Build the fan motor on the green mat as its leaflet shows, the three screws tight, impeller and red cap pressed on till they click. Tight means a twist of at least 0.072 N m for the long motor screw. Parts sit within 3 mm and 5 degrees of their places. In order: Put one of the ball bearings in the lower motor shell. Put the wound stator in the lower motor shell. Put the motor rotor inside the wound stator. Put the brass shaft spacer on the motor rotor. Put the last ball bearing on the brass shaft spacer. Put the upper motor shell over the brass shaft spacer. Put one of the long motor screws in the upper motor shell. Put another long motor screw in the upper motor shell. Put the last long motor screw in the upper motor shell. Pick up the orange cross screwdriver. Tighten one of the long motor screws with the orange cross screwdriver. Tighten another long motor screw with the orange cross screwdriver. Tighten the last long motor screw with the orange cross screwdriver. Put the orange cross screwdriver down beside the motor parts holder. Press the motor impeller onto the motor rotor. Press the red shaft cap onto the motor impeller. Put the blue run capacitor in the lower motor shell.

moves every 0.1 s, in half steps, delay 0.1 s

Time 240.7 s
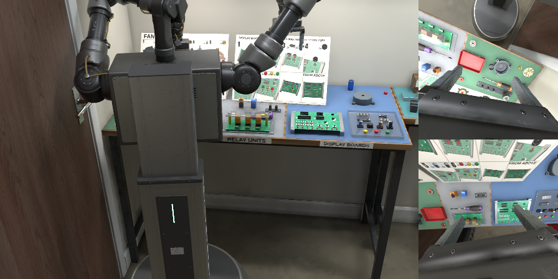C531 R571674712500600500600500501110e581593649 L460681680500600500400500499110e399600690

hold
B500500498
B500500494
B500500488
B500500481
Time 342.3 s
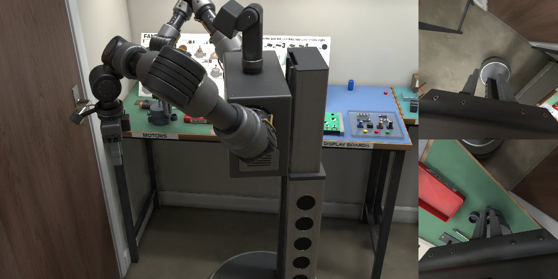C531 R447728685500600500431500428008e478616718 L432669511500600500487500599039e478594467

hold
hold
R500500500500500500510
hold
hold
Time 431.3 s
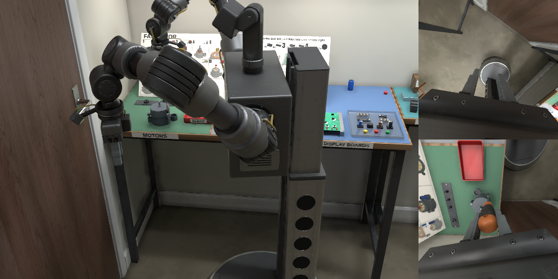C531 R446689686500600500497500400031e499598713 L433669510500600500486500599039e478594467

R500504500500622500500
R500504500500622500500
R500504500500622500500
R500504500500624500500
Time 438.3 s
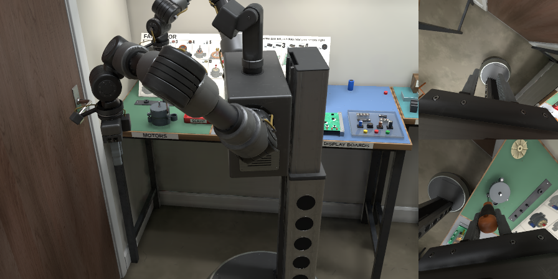C531 R446689686500600501445499583031e499599714 L433669511500600500487500599039e478594467

R498504499500616500500
R498502499500608500500
R498498499499574502500
R500494500497526501500e504506509
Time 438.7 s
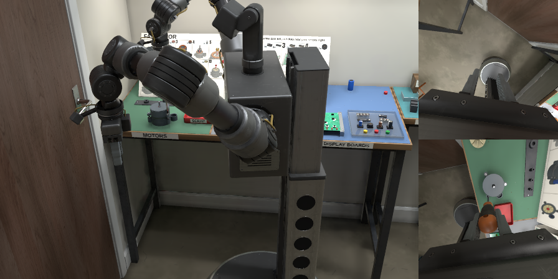C531 R446689686500600501519499598031e498599714 L433669510500600500487500599039e478594467

R500494500497462501500
R500496500499414502500
R500498500502390501500
R498498499500384500500
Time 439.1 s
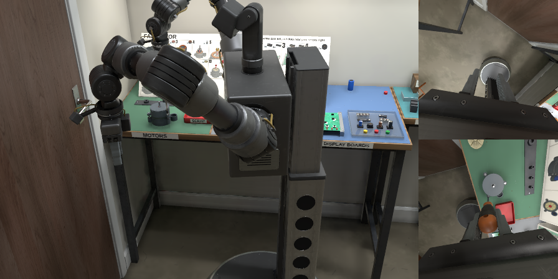C531 R446689686500600500506500600031e499599715 L432669511500600500487500599039e478593466

R500498500501384498500
R500500500500384500500
R502500501500382500500
R502500501500384500500
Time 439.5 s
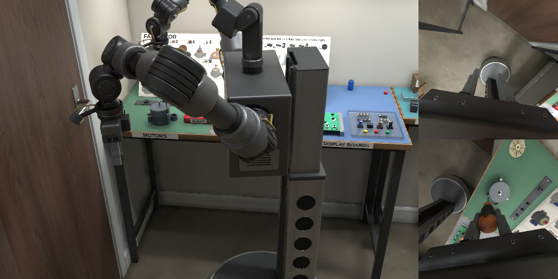C531 R446688686500600500433500574031e499598714 L432669511500600500487500599039e478593466

R500498500500384500500
R500498500500384500500
R501498498500384500500
R501500498500384500500e501504503
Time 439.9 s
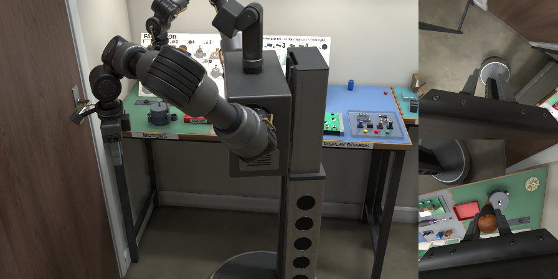C531 R446688686500600500400500504031e499598713 L432669511500600500487500599039e478593466

R501500498499382502500
R500500500499382502500
R499498502500384500500
R500498500502384501500
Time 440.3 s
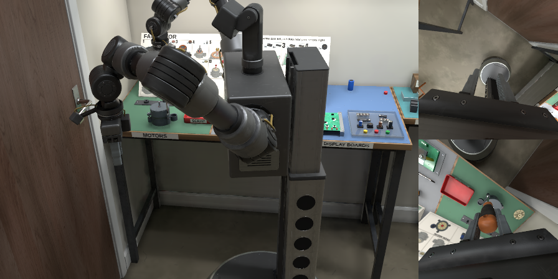C531 R446688686500600499427500431031e500598714 L432669511500600500486500599039e478594467

R500500500500382500500
R500500500500382500500
R500500500500384500500
R500500500500384500500
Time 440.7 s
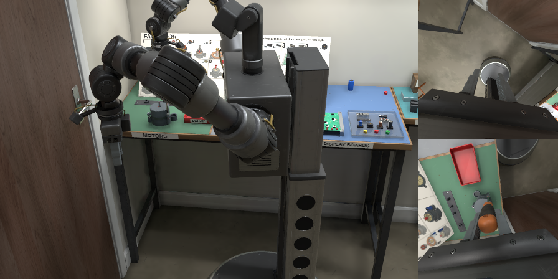C531 R446688686500600500499500400031e499597713 L432669510500600500487500599039e478594467

R502498501500384500500
R502498501500382500500
R500498500500384500500
R500500500500392500500
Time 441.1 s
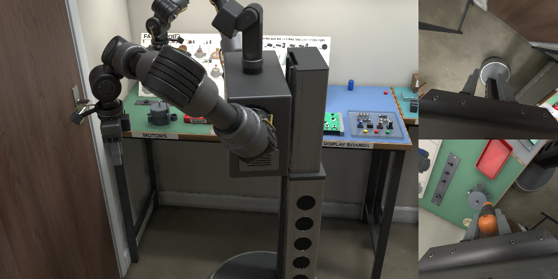C531 R446688686500600500571500429031e500596712 L432669511500600500487500599039e478594467

R500500500500428500500
R501500498500468500500
hold
hold
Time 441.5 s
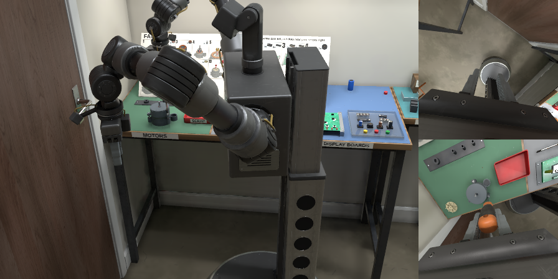C531 R446689686500600500597500474031e500596711 L432669511500600500487500599039e478594467

hold
R502504501
R502508501500508500500
R500508500500544500500
R497504501500584500500
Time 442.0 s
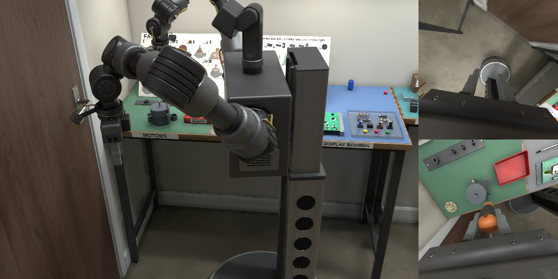C531 R446689686500600500596500472031e500596712 L432669510500600500487500599039e478594467

R497504501500610500500
R497504501499618502500
R499504502499618502500
R497504501499618502500
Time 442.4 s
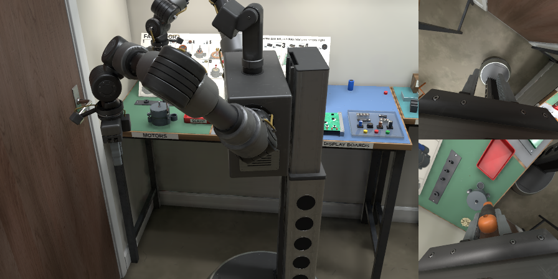C531 R446689686501600500559500420031e499596712 L432669510500600500487500599039e478594467

R497504501500620500500
R498504499502618501500e497510508
R500504500502616501500
R500504500501618503500
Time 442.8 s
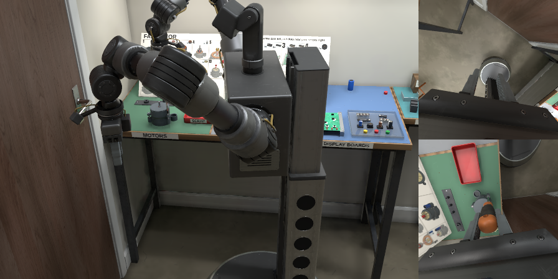C531 R446689686501600500484500401031e499597712 L433669510500600500487500599039e478594467

R499504502499618502500
R499504502500620500500
R498504499500618500500
R500504500502616501500
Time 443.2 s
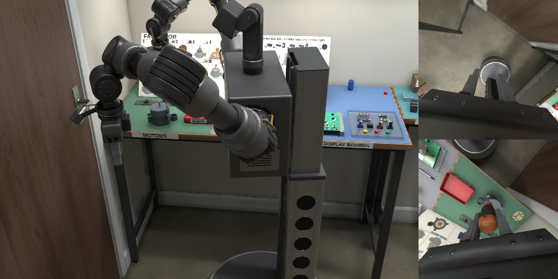C531 R446689686500600499418500443031e499598713 L433669510500600500486500599039e478594467

R500504500502618501500
R499504502499618502500
R499504502500618500500
R499504502500618500500
